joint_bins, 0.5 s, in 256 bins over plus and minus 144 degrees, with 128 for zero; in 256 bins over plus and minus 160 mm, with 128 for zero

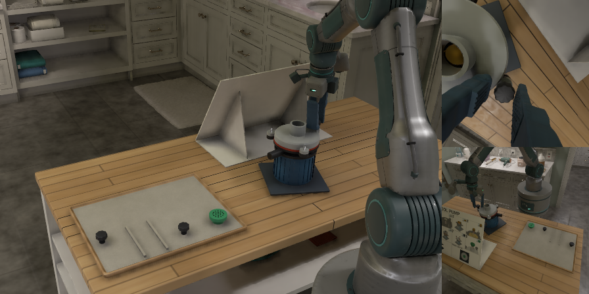R joints 17 29 95 -6 50 129, 595 -189 168, 8 -11 -99, 61 -78 14, 34. Torso joints 185. Camera -511 624 805, 80 -37 -48, -41 -91 2

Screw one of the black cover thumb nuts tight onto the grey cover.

130 128 128 138 129 65 95 128
